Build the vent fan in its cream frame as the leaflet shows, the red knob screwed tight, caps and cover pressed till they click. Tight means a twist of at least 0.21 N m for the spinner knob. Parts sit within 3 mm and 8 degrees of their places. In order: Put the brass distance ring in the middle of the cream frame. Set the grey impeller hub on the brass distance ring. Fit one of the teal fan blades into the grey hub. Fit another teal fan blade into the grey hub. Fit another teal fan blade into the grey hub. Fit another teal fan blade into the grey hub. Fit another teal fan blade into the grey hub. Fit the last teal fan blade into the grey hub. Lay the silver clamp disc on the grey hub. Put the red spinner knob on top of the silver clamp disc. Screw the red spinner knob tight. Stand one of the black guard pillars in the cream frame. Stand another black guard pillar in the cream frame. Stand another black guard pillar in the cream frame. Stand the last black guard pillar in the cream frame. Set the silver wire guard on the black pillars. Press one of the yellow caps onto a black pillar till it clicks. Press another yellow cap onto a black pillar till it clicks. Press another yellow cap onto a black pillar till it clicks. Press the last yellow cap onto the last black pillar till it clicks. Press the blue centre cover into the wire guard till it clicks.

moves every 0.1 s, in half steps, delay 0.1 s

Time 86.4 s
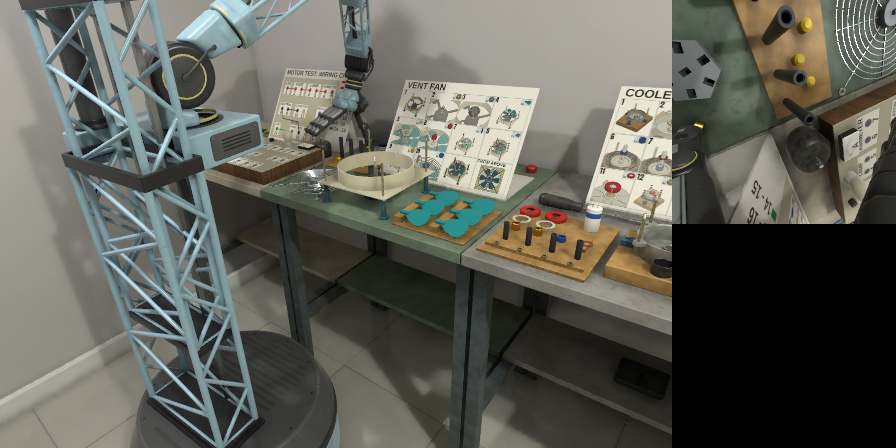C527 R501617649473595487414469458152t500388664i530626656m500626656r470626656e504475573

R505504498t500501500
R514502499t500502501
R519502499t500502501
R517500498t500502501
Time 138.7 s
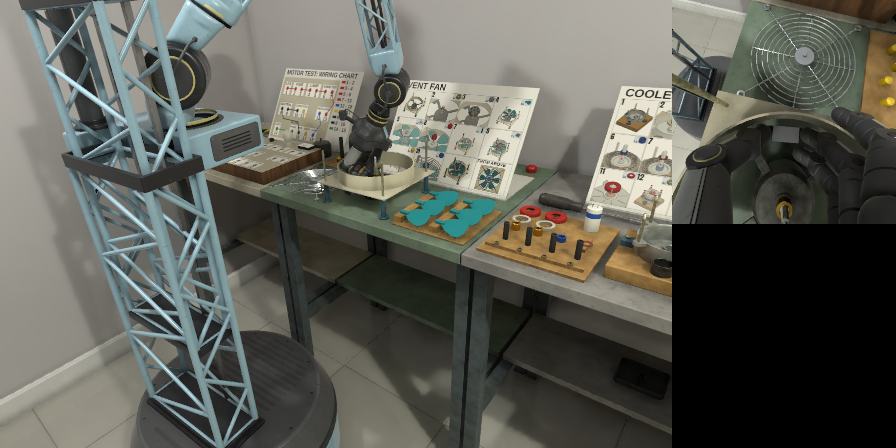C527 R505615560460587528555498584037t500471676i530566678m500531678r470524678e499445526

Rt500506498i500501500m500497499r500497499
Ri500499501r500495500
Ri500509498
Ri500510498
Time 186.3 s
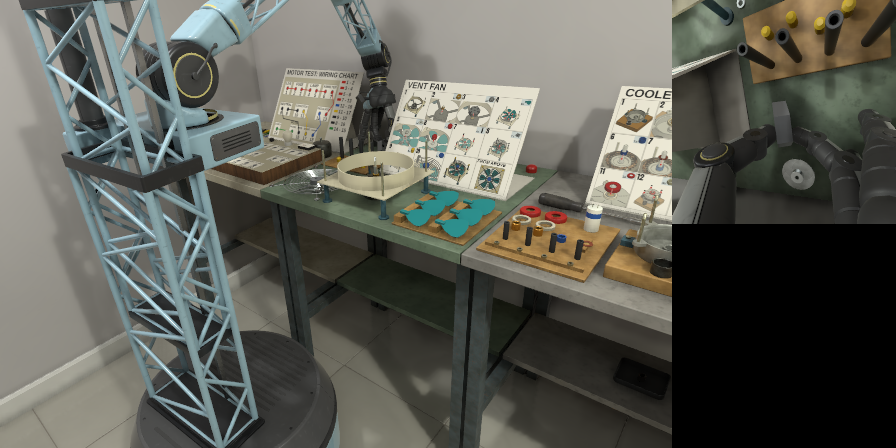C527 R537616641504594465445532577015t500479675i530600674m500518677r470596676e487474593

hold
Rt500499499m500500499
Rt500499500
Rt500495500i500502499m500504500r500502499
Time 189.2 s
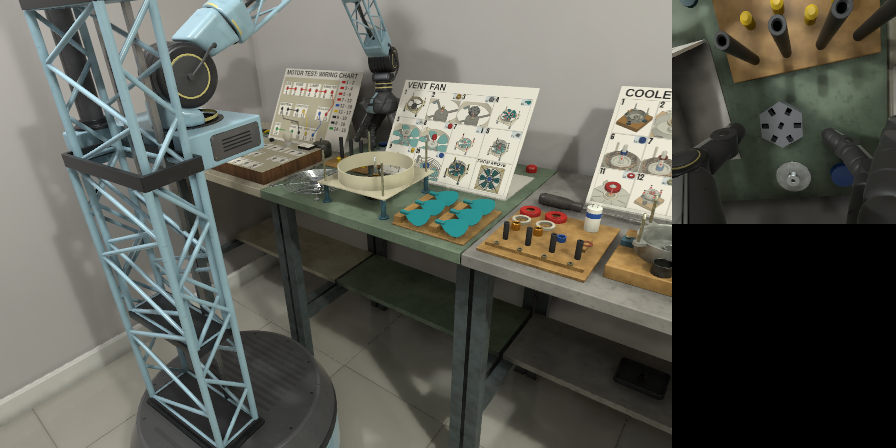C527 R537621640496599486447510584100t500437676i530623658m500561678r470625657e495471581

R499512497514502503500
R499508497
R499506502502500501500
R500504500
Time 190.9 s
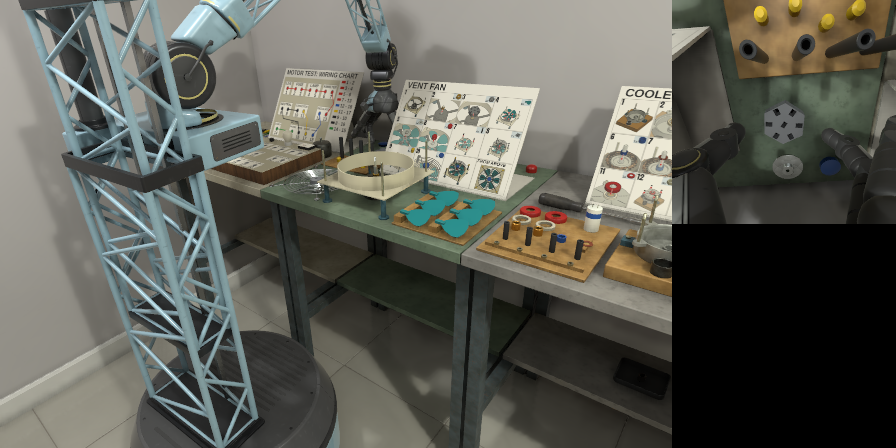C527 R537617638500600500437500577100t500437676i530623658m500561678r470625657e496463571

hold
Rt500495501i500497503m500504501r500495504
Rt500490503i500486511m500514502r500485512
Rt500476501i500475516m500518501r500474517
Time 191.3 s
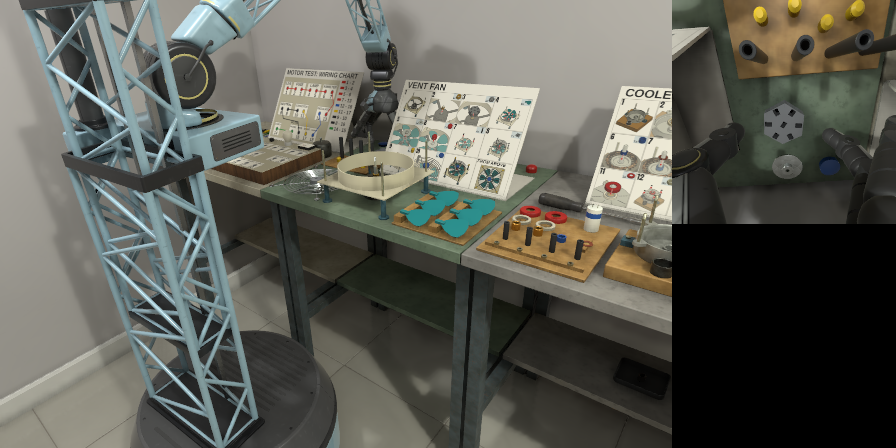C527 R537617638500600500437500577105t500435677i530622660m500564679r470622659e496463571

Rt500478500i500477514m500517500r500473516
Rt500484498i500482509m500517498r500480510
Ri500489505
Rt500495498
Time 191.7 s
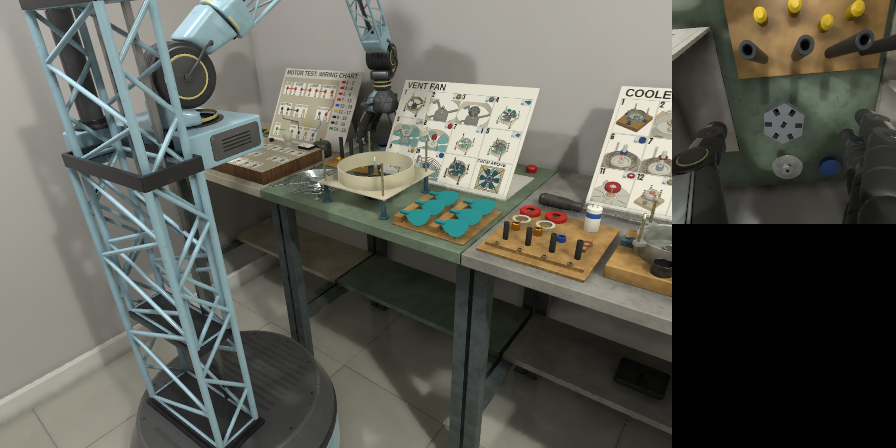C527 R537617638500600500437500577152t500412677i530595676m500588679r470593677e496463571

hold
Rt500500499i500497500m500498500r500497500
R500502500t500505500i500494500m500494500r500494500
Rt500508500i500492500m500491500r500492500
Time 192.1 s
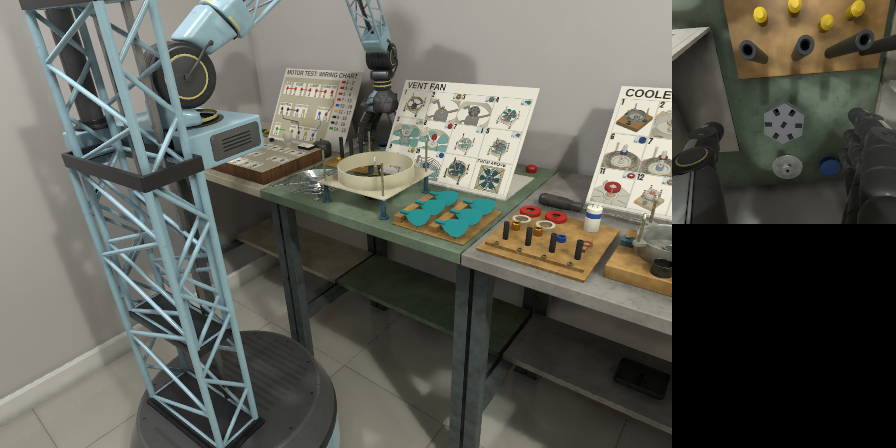C527 R537617638500600500437500577152t500410676i530589678m500589678r470589678e496463571

Rt500510500i500491500m500491500r500491500
Rt500510500i500491500m500490500r500490500
Rt500508500i500490500m500490500r500490500
Rt500506500i500490500m500490500r500490500
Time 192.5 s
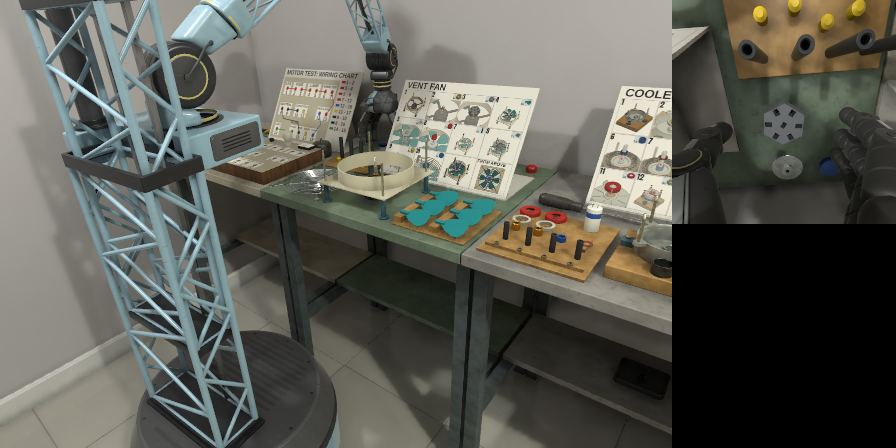C527 R537618638500600500437500577131t500422677i530576679m500576678r470576678e496463571

Rt500506500i500490500m500490500r500490500
Rt500506499i500489500m500489500r500489500
Rt500507499i500489500m500489500r500489500
Rt500508500i500489500m500489500r500489500
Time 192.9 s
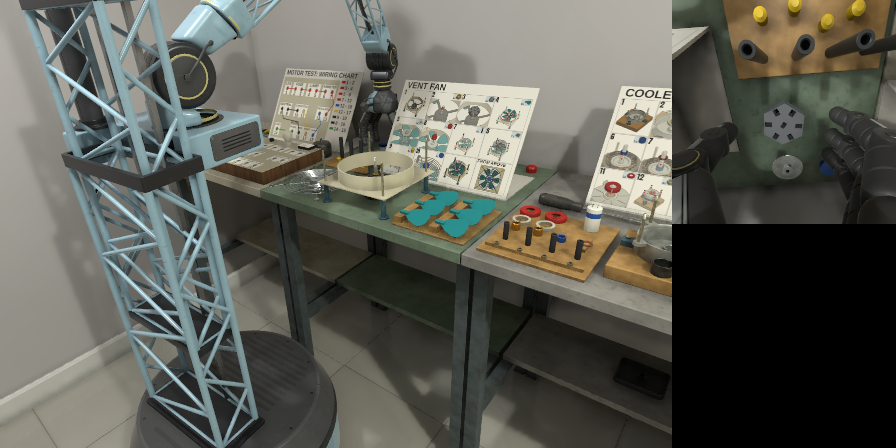C527 R537618638500600500437500577110t500429676i530563679m500563678r470563678e496463571

Rt500508500i500490500m500489500r500489500
Rt500509500i500489500m500490500r500490500
Rt500510500i500496500m500495500r500495500
Rt500510500i500496500m500496500r500496500
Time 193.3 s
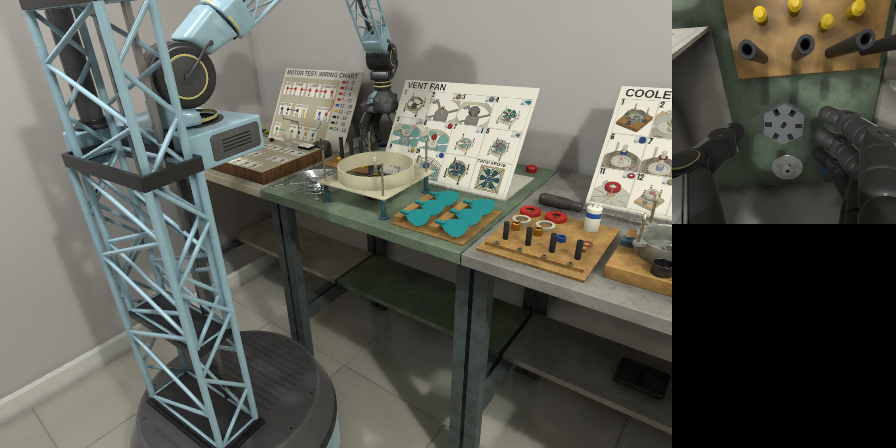C527 R537618638500600500437500577089t500438676i530550678m500550678r470550678e496463571

Rt500510500
Rt500501500
Rt500509499i500493499m500493499r500493499
Rt500502500i500499500m500499500r500499500
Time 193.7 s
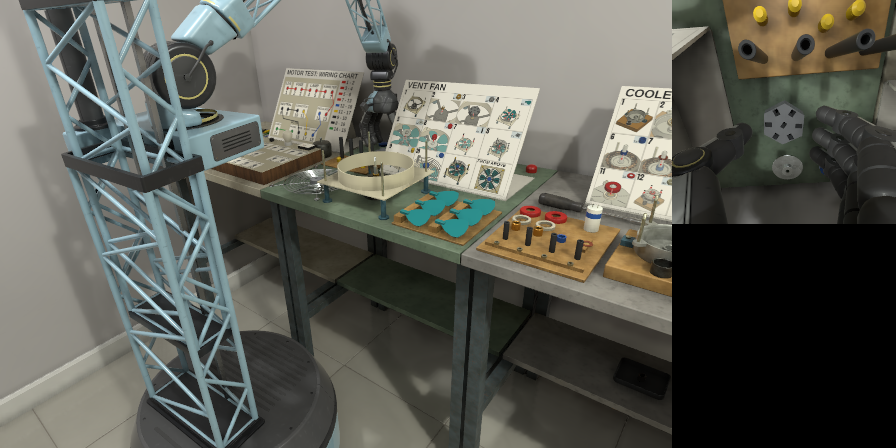C527 R537618638500600500437500577078t500446676i530548678m500548678r470548678e496463571

Ri500499500
Rt500501500i500502500m500503500
R500502500r500502500
R500504500
R500506500i500501500
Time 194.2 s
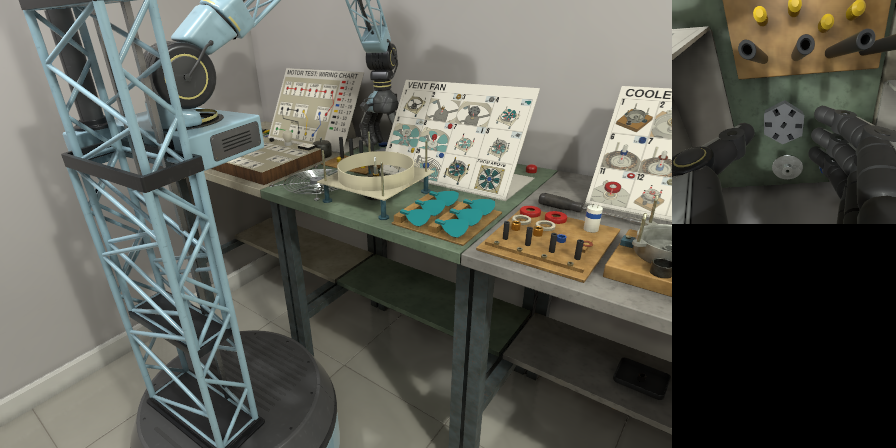C527 R537618638500600500437500577074t500449676i530547678m500547678r470547678e496463571

R500506500
R500508500
R500508500
R500508500
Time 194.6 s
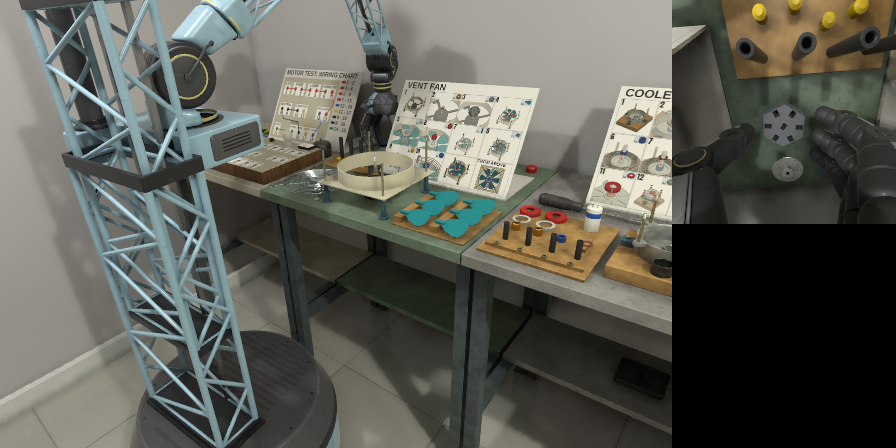C527 R537619638500600500437500577074t500450676i530547678m500547678r470548678e497464572

R500506500
R500506500
R500506500
R500506500
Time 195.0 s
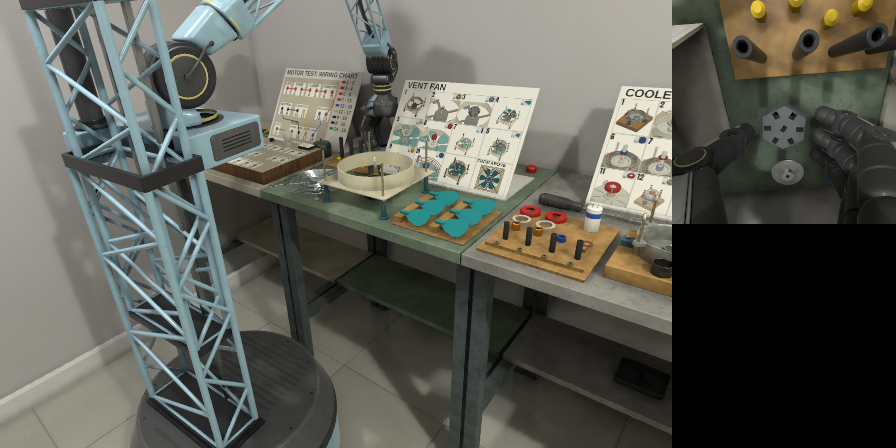C527 R537621638500600500437500577074t500450676i530547678m500547678r470548678e497465572

R500506500
R500506500
R500504500
R500502500
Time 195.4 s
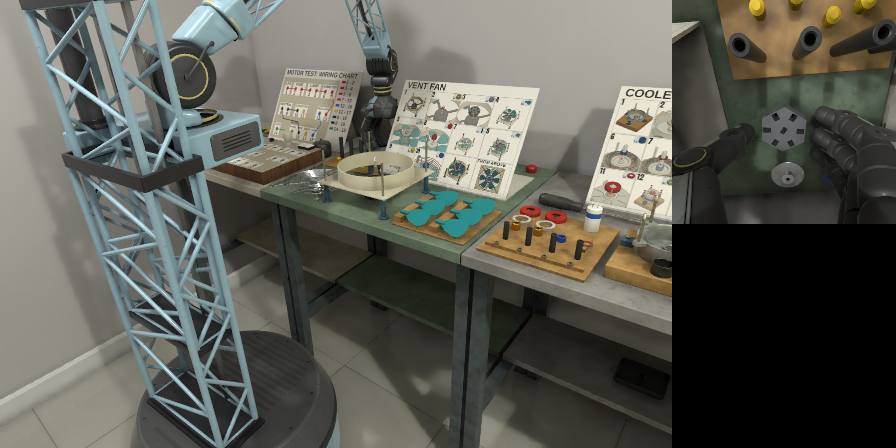C527 R537622638500600500437500577074t500450676i530547678m500547678r470548678e497466573

hold
hold
R501508498
R499516497
R499520497
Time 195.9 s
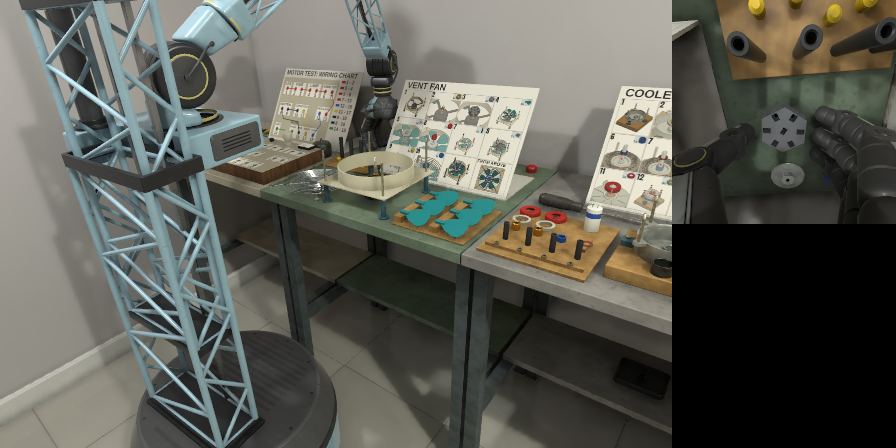C527 R537623638500600500437500577074t500450676i530547678m500547678r470548678e498466573

R498516499
R500508500
hold
hold
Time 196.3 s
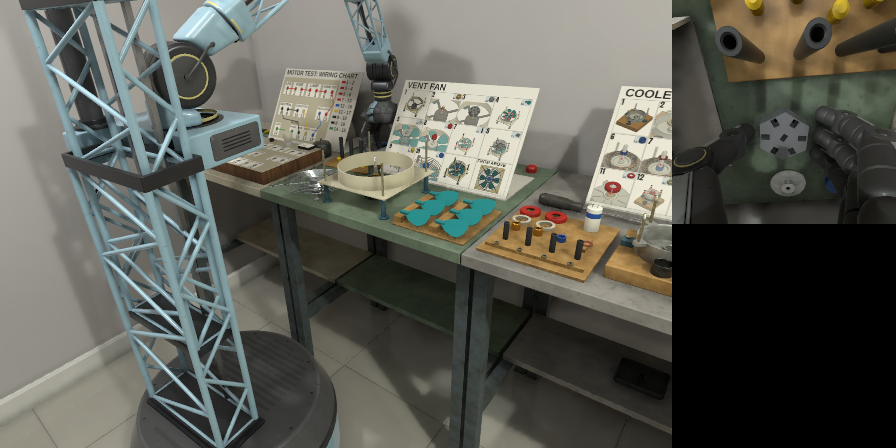C527 R537626638500600500437500577074t500450676i530547678m500547678r470547678e498468574

Rt500504500i500496500m500497500r500496500
Rt500507500i500493500m500493500r500493500
Rt500510500i500490500m500490500r500490500
Rt500502500i500499500m500499500r500499500
Rt500511498i500495499m500495499r500495499
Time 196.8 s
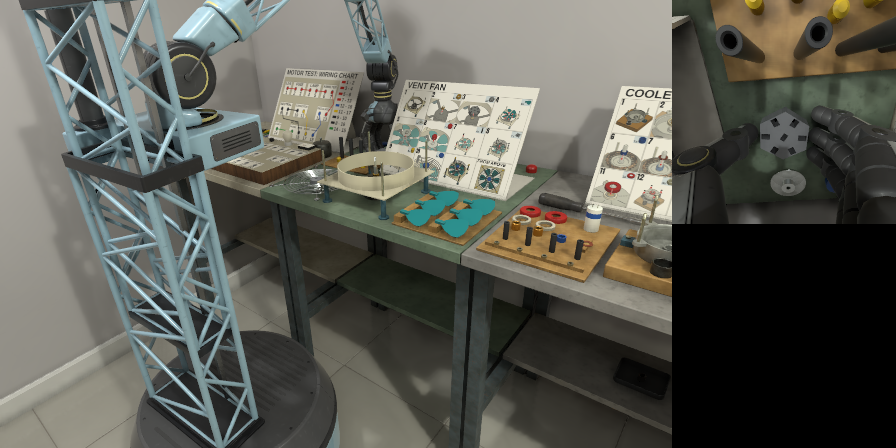C527 R537626638500600500437500577062t500455676i530541678m500541678r470542678e499468574

Rt500520495i500489498m500490498r500489498
Rt500527492i500485497m500485497r500485497
Rt500522494r500489499
Rt500518495i500493499m500481497r500492499
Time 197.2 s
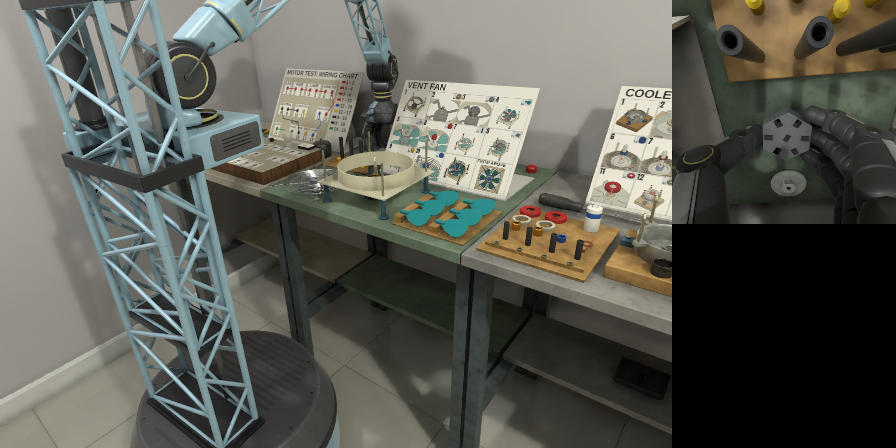C527 R537626637500600500437500577053t500465674i530531676m500542678r470532676e499468574

Rt500513497i500497500m500483498r500496500
Rt500509499i500500501m500486499r500498501
Rt500506500i500502501m500488499r500500501
Rt500503500i500503501m500489499r500502500
R500492500t500501500i500504501m500491499r500503500
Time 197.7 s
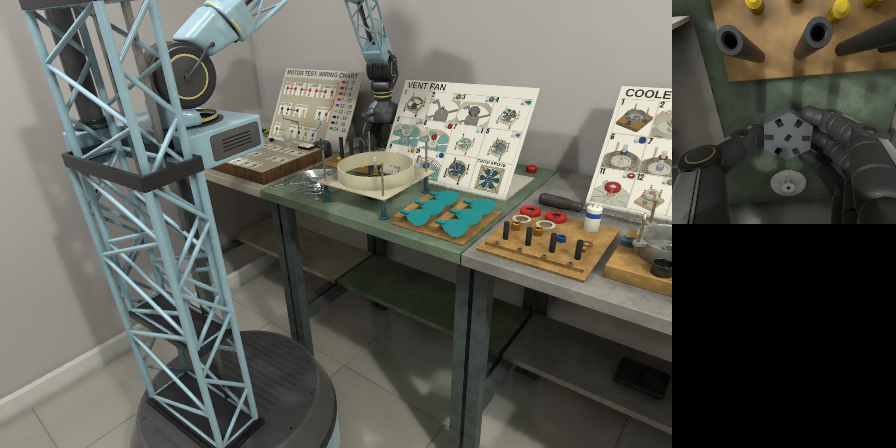C527 R537626638500600500437500577054t500465675i530530677m500543678r470531677e499468574

R498474499t500501500r500504501
R486448497500506500500t500501500m500493499
R464426491500518500500t500501500
R451414477500528500500i500501500r500501500
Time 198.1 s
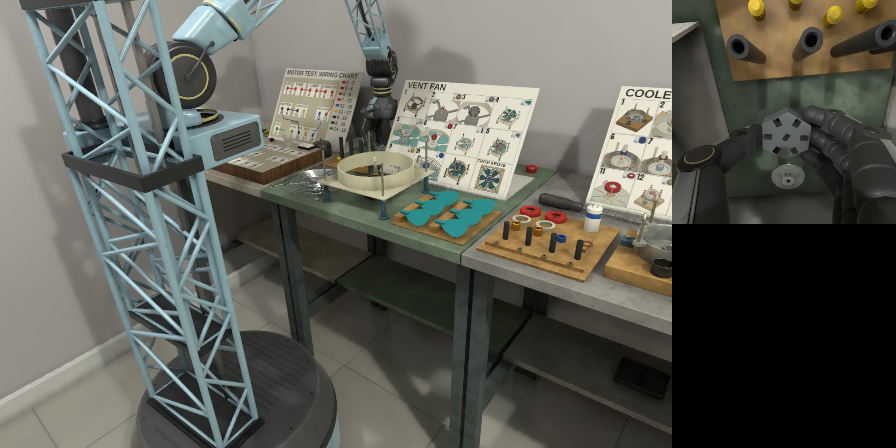C527 R536621637500600500438500578055t500462676i530533678m500541678r470534678e497464572

R451412457500532500500m500493499
R465416432499530502500t500503499m500492499
R479418415499526502500t500505499i500499500r500499500
R490424403501524503500t500506499
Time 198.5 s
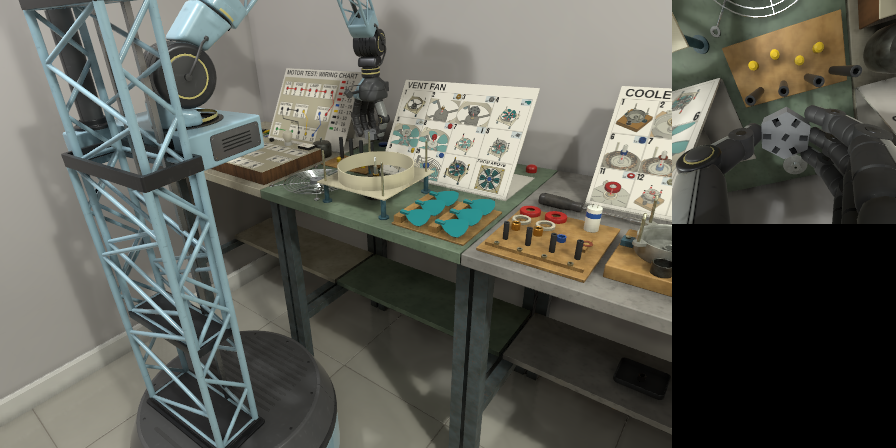C527 R527604629501600501455499589055t500461676i530534678m500540678r470535678e485447565

R495432394501524503500t500507499m500492499r500498500
R496442388499524502500t500506499
R491450385499526502500t500505499m500493499
R488460383499528502500t500504499r500501500
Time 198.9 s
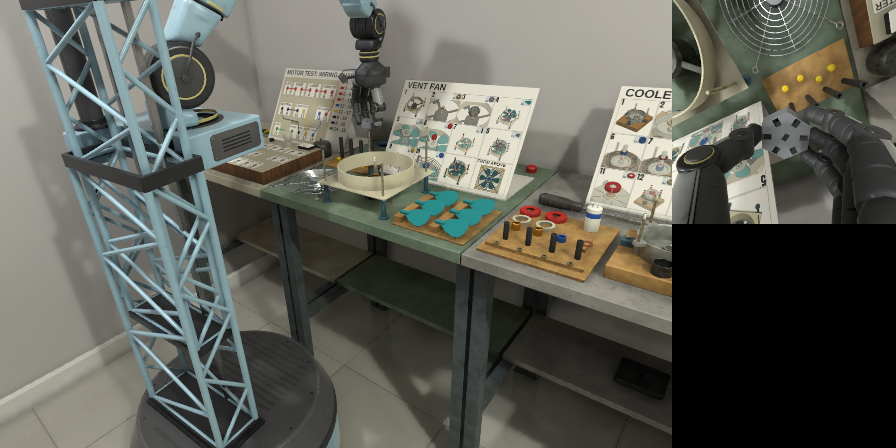C527 R525589609500600502471498596055t500462676i530533678m500540678r470534678e476433549

R488472379501530503500t500503499i500501500m500494499
R489488377501530503500t500502500r500502500
R489504377501530503500
R493514377499530502500t500504499m500493499r500500499
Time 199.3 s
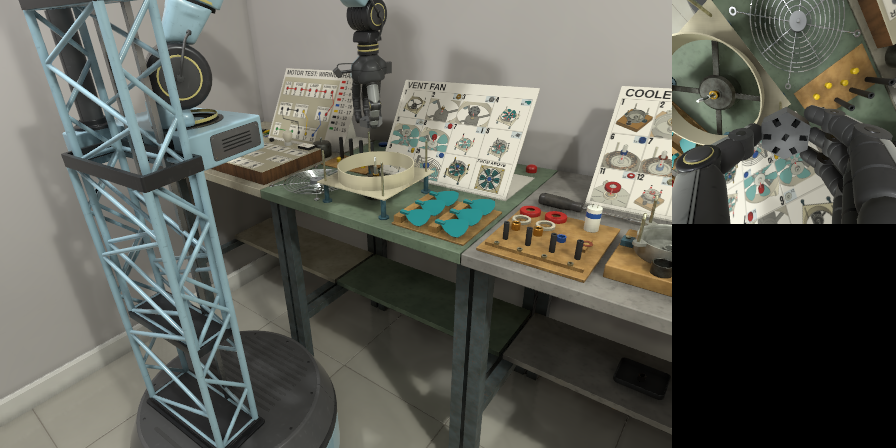C527 R522583584500600503491497600055t500461676i530534678m500540678r470534678e467424536

R498518377499532502500t500506499i500499500m500493499
R498520384499530502500r500499500
R499524399500528500500t500507499m500492499r500499500
R502530428500522500500
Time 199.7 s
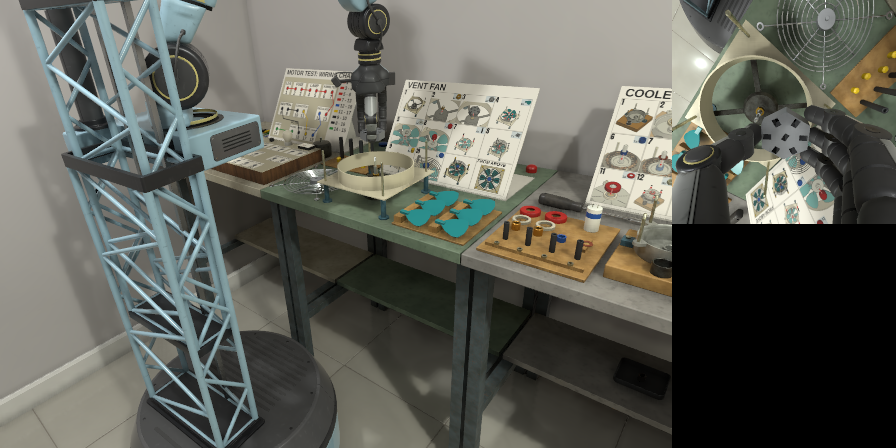C527 R521587559500600504513496599055t500461676i530533678m500540678r470534677e465421526

R500534459t500506499m500493499
R500528484497504501500t500504499
R499516497t500503499i500501500m500493499r500501500
Rm500494499
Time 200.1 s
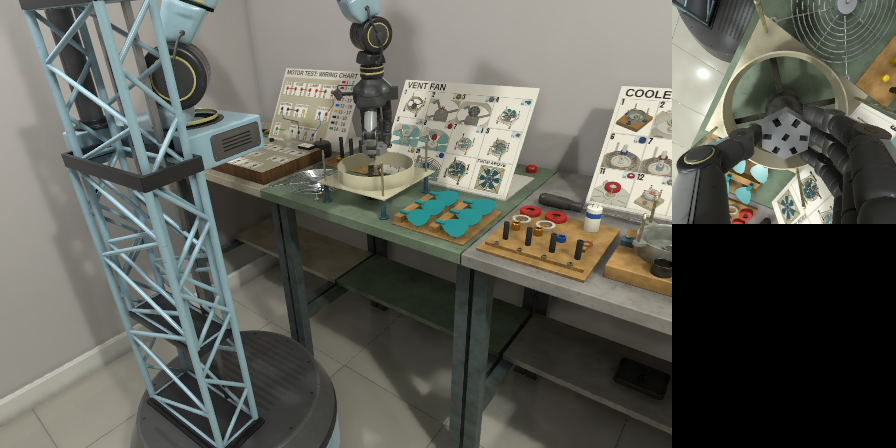C527 R521593549500600504523496597055t500462676i530533678m500540679r470534677e469423524

Rt500503499
Rt500504499m500492499
R499500502498500499500t500506499i500499500r500499500
R500500504497500498500t500508499i500498500m500491499r500498500
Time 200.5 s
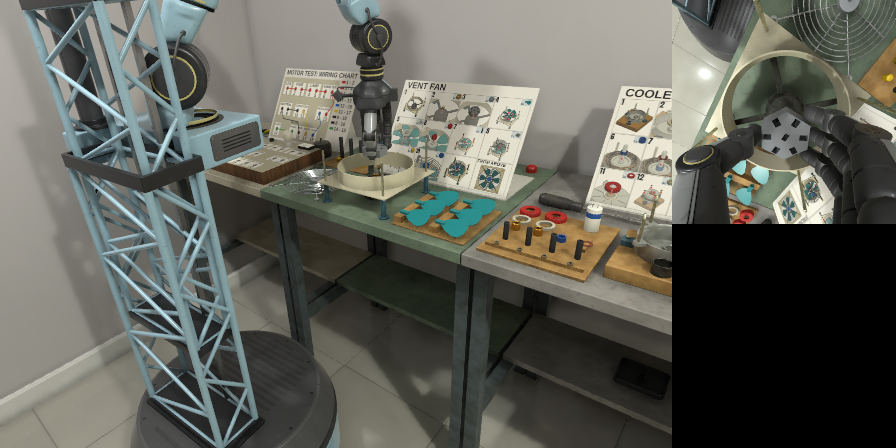C527 R521594549500600503523497597055t500461676i530534678m500540679r470534677e470424524

R501502507497500498500
R502506505t500507499m500492499
R500508500t500504499r500501500
R501508498t500502500i500501500m500493499
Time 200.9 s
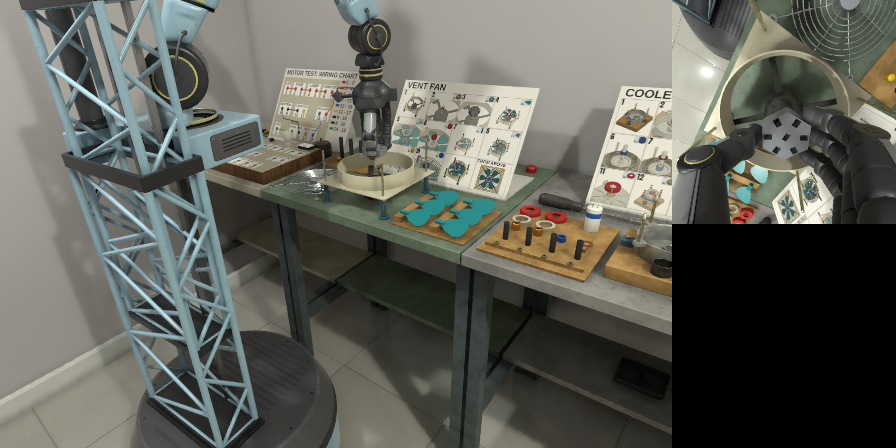C527 R521595550501600502523498597055t500462676i530532678m500541679r470533677e470424527

R500506500i500502500
Rt500502500m500494499r500502501
Ri500502500
R498500499t500502499r500501500
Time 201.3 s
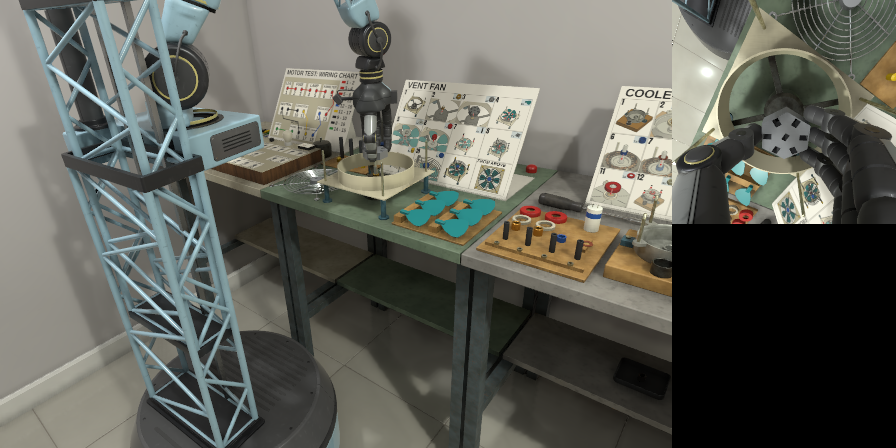C527 R521596550501600502523498597056t500461676i530533678m500540679r470534678e471425527

hold
R500502500t500504499m500493499
R500504500t500506499i500498500m500492499r500499500
R500508500498502499500t500509498i500497499m500491498r500497499
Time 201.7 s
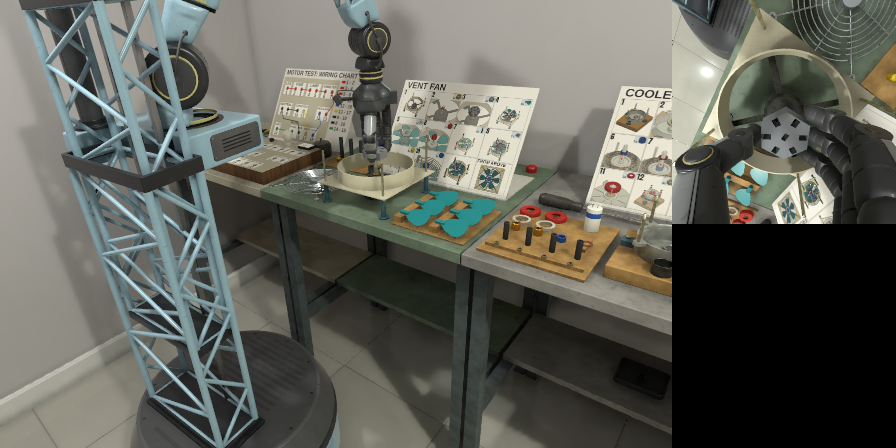C527 R521596550501600502523498597056t500461676i530534678m500540679r470535678e471425527

R500510500
Rt500508499r500498500
R500502500t500506499m500492498
Rt500505499i500500501r500501500
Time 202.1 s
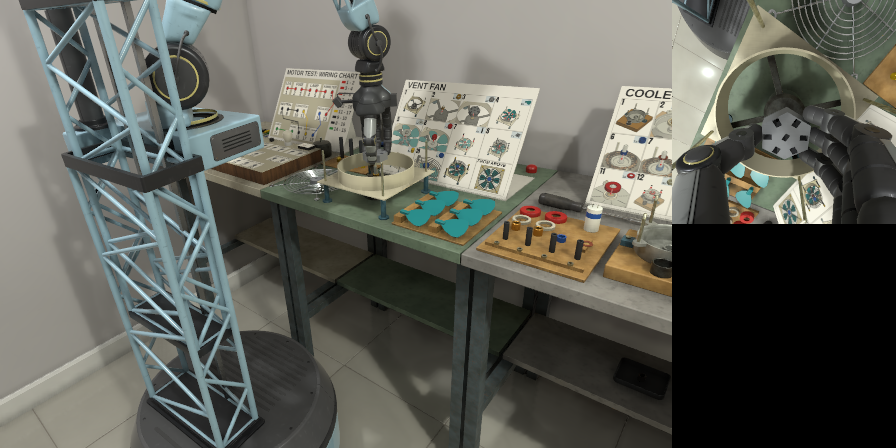C527 R521598550501600501524499597055t500462676i530532677m500540679r470532677e472425529

Rt500504500i500501501m500492499
Rt500503499m500493499r500502500
R500504500t500502500i500501500
R500512500503498499500i500501500
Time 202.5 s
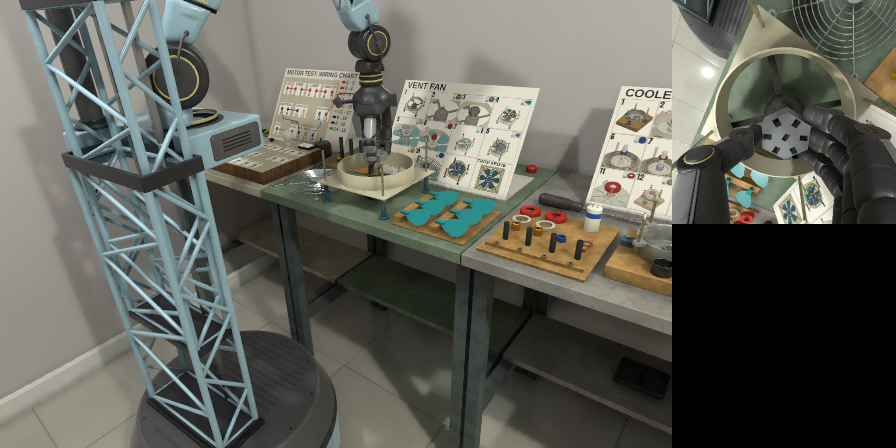C527 R521598550501600501524499597055t500461676i530533678m500540678r470534677e472425529

R500520500t500503500m500492499
R499522497t500505499
R500520500
R499516502
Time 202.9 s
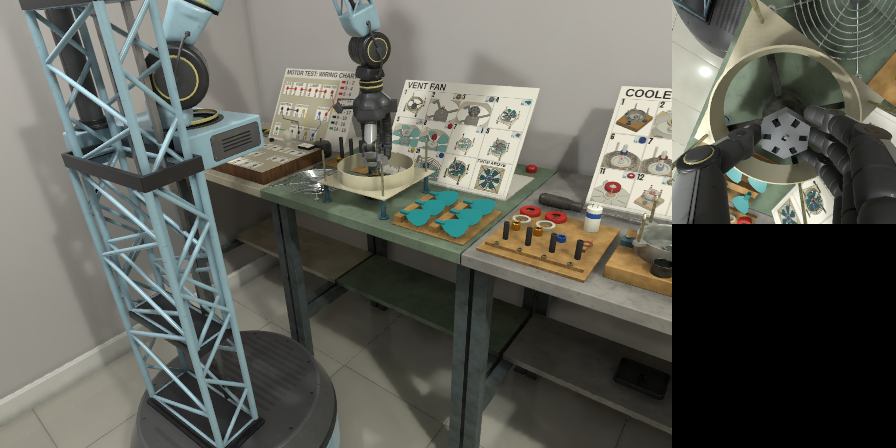C527 R521602550502600502523498597055t500461676i530533678m500540678r470534677e476427529

R500514500
R498512499
R500508500
hold
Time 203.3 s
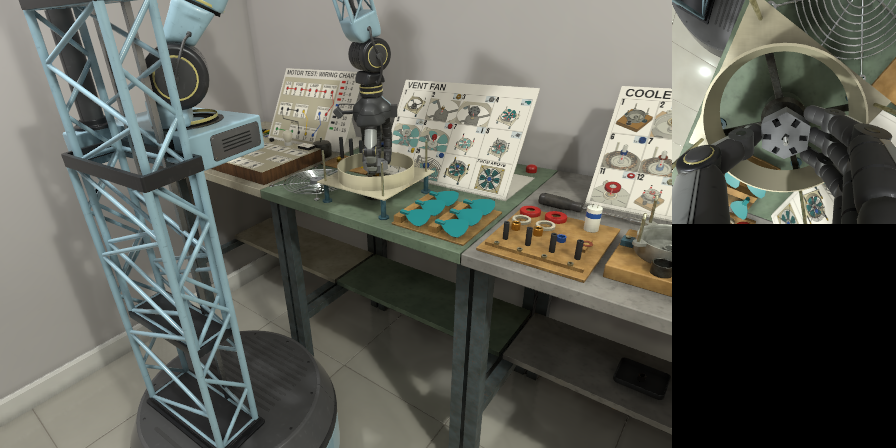C527 R521605550502600502523498597055t500461676i530533678m500540678r470534677e478429530

R500500500
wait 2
R500506500
R500510500497500501500
R500512500
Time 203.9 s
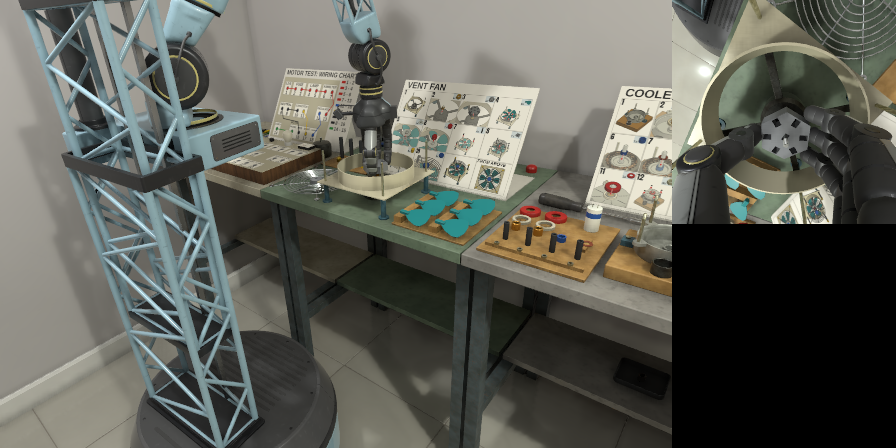C527 R521606550502600502523498597055t500461676i530533678m500540678r470534677e479430530

R500512500
R500510500
R500506500
hold
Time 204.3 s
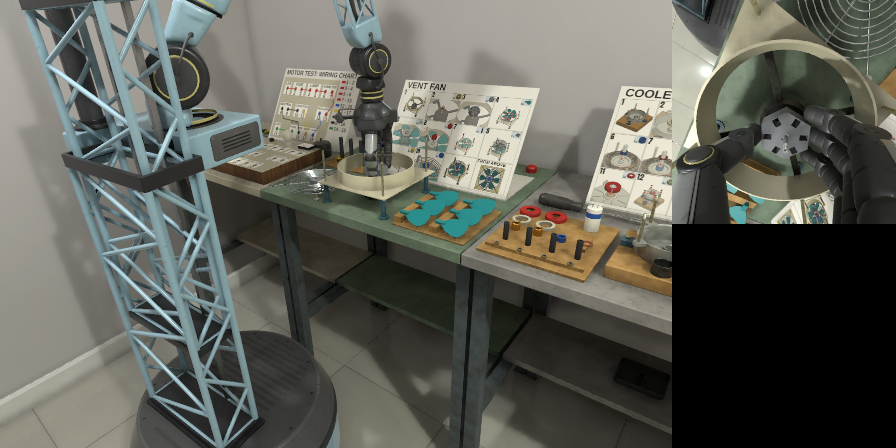C527 R521608550501600501523499597055t500461676i530533678m500540678r470534677e481432532

hold
R500502500t500503499m500495499
Rt500501500m500498500
Rt500499500m500501500
Ri500501500r500501500
Rt500499500i500502500m500501500r500502500
Rt500499500i500502500m500501500r500502500
Rt500496500i500504500m500503500r500504500
Rt500492500i500509500m500506500r500508500
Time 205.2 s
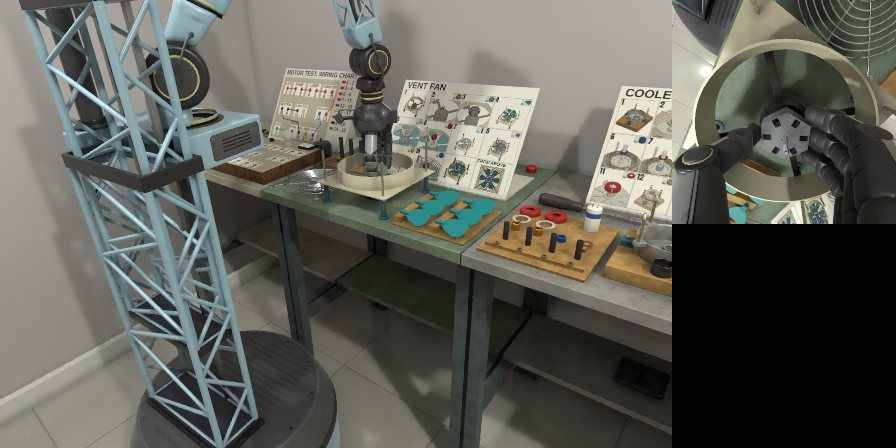C527 R521609550501600501523499597058t500460676i530535678m500542678r470535677e481432532

Rt500491500i500512500m500509500r500511501
Rt500492500i500510500r500510501
Rm500503500
Rm500500499
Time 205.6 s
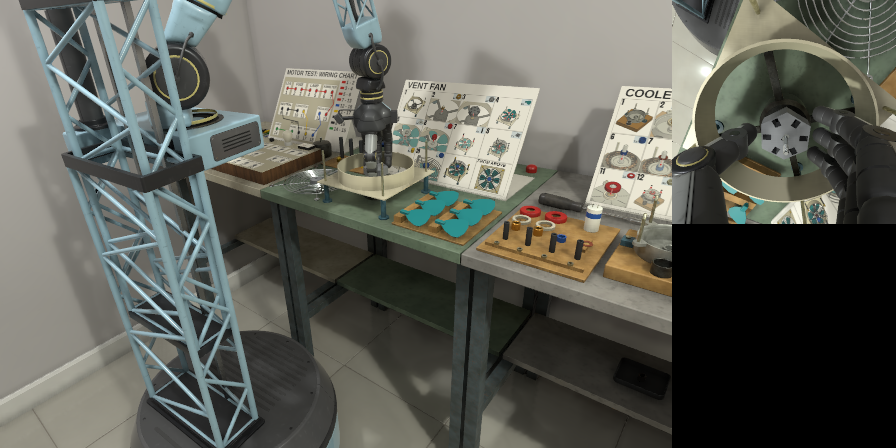C527 R521609550501600501523499597074t500452676i530546678m500550679r470546678e481432532

R500498500t500499500m500498500
R500486500i500501500
R498470499m500499500
R494454494
